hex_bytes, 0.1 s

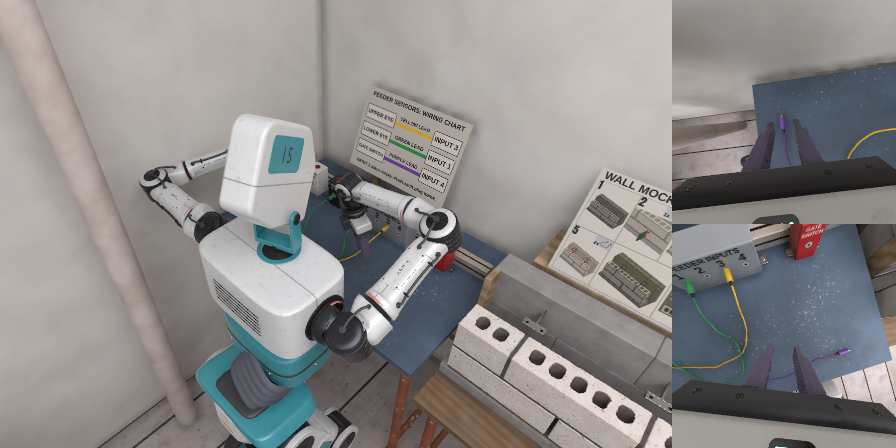R 89 979 1007, 19 98 7, 35 0 -94, 34. L -321 1013 1298, -21 96 21, 69 -1 73, 34. Base. Camera 1130, 0 66 75, 100 0 0

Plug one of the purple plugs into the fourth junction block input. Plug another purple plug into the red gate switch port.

8028457FF7E580A835BB07F77FE814800800800BB6800800800
